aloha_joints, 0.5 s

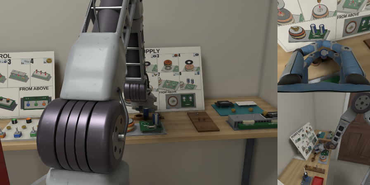R joints -20 41 123 -1 -41 90, 909 225 59, 78 29 -56, 35 -94 0, 0, tips 18 -8 143, 18 4 141, -18 17 146, -18 -17 146. Torso joints 380. Base. Camera -15 -300 476, 81 49 -32, 51 -86 -2
[-0.347, 0.722, 2.153, -0.014, -0.711, 1.575, 0.00, 0.018, -0.008, 0.143, 0.018, 0.004, 0.141, -0.018, 0.017, 0.146, -0.018, -0.017, 0.146, 0.380, 0.000, 0.000, 0.000]

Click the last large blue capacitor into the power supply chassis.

[-0.347, 0.721, 2.154, -0.014, -0.711, 1.575, 0.29, 0.018, -0.027, 0.146, 0.018, 0.027, 0.146, -0.018, -0.017, 0.128, -0.018, 0.017, 0.127, 0.380, 0.000, 0.000, 0.000]
